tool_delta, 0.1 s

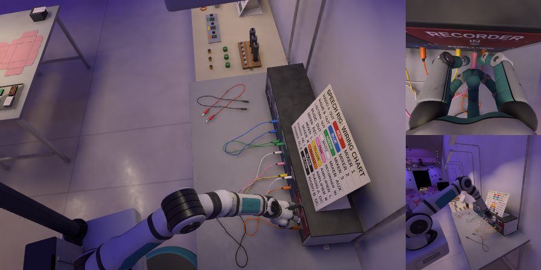R 215 1253 345, 48 88 6, -64 39 -66, 21, tips 0 -24 147, 23 -8 147, 2 9 142, 12 -17 93, -9 1 142. Base. Camera 2225, -11 84 53, 99 13 0

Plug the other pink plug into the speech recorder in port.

R489509492500500500497t500500500i500500500m494493494r500500500l508504494 B500500500
